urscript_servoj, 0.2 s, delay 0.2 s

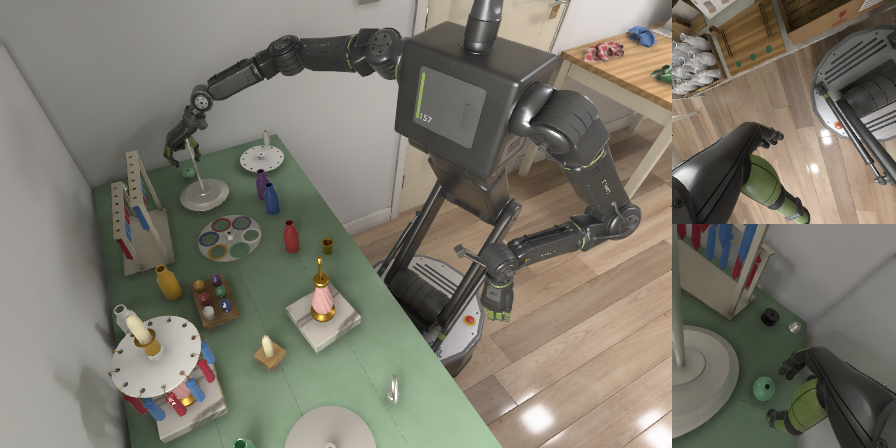R joints 46 74 -67 46 102 -32 -11, 442 -709 815, -1 1 -100, 90 -43 -1, 52, tips 15 13 125, 24 80 125, 6 80 125, -10 40 66, -21 39 59. L joints -32 31 -14 125 15 -102 33, 84 267 698, -78 7 -62, -62 -20 76, 96, tips 15 12 123, 21 -106 124, 4 -106 125, -13 -107 122, -28 -104 102. Torso joints 431. Base. Camera 830 400 1630, -48 -49 -73, -71 70 -1
servoj([0.7986, 1.2872, -1.1653, 0.8000, 1.7873, -0.5606, -0.1875]) # right
rq_move(118) # right
set_thumb([0.015, 0.013, 0.125]) # right
set_index([0.024, 0.080, 0.125]) # right
set_middle([0.006, 0.080, 0.125]) # right
set_ring([-0.010, 0.040, 0.066]) # right
set_little([-0.021, 0.039, 0.059]) # right
servoj([-0.5637, 0.5453, -0.2377, 2.1872, 0.2695, -1.7829, 0.5778]) # left
rq_move(0) # left
set_thumb([0.015, 0.012, 0.123]) # left
set_index([0.021, -0.106, 0.124]) # left
set_middle([0.004, -0.106, 0.125]) # left
set_ring([-0.013, -0.107, 0.122]) # left
set_little([-0.028, -0.104, 0.102]) # left
set_torso([0.431])
set_base([0.000, 0.000, 0.0000])

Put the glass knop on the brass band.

servoj([0.7965, 1.2630, -1.1624, 0.7739, 1.7876, -0.5548, -0.1973]) # right
rq_move(117) # right
set_middle([0.006, 0.081, 0.125]) # right
set_base([0.000, 0.000, -0.0003])
